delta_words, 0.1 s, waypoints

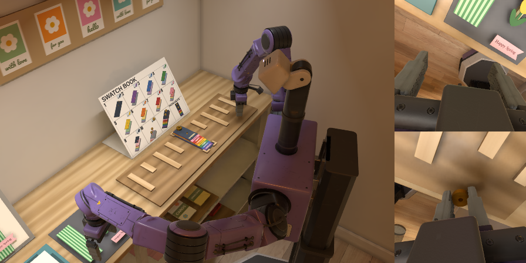R 195 1091 1435, 0 100 1, -3 -1 100, 24. L -296 1026 676, 0 100 0, 28 0 96, 94. Camera 1150, 0 65 76, 100 0 0

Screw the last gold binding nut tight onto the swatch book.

R left 45 up 10 near 24 ccw 30 close 24 L right 0 ccw 1
